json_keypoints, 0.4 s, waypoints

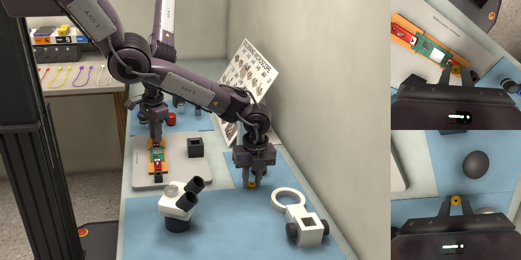R 526 -175 17, 0 0 -100, 100 1 0, 24. L 261 74 49, 0 -1 -100, -50 87 -1, 25. Base. Camera 269 -968 655, 10 86 -49, 99 -12 -1
{"right": {"points": [526.0, -175.0, 137.0, 503.5, -174.7, 17.1, 548.0, -174.3, 17.0]}, "left": {"points": [260.7, 74.8, 169.1, 249.6, 93.2, 48.9, 271.8, 54.4, 49.2]}, "base": [0.0, 0.0, 0.000]}

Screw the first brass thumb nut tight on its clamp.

{"right": {"points": [525.9, -175.0, 137.0, 509.5, -174.7, 17.0, 542.0, -174.3, 16.9]}, "left": {"points": [260.2, 74.7, 169.6, 245.3, 99.7, 49.4, 274.9, 47.8, 49.8]}, "base": [-0.1, 0.1, 0.000]}
